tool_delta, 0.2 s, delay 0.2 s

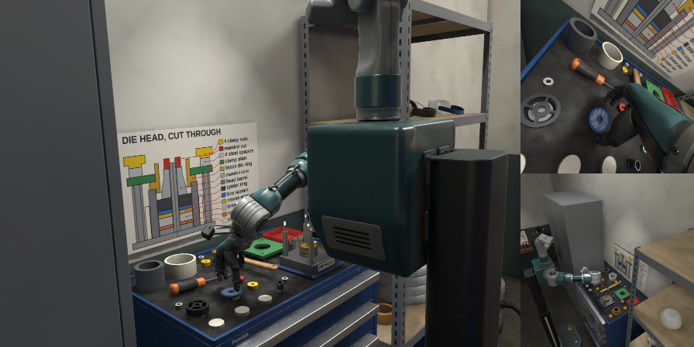R -98 451 1037, 0 100 0, -50 0 87, 67, tips 15 6 124, 24 88 125, 6 88 125, -10 40 66, -21 39 59. Base. Camera 496, -1 16 99, 100 4 0

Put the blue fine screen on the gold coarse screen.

R497499516t501500500i499500500m500499500r500500499l500500500 B500500500
